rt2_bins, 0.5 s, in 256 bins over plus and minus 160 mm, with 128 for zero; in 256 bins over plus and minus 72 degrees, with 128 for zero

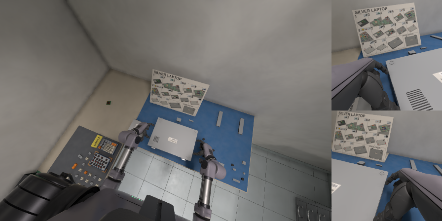R 328 -186 849, 1 45 -89, 100 -9 -4, 56, tips 15 -2 125, 25 94 126, 5 44 74, -11 40 66, -27 38 60. L 330 185 849, 1 -45 -89, -100 -8 3, 57, tips 14 3 125, 25 -95 126, 5 -44 74, -11 -40 66, -27 -38 59. Base. Head 19 69. Camera 213 18 1710, 34 12 -93, 32 -95 0

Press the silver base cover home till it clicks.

0 129 158 129 128 128 128 104 128 128 128 128 128 128 128 128 128 128 128 128 128 128 128 128 98 129 128 128 128 105 128 128 128 128 128 128 128 128 128 128 128 128 128 128 128 128 128 128 128 128
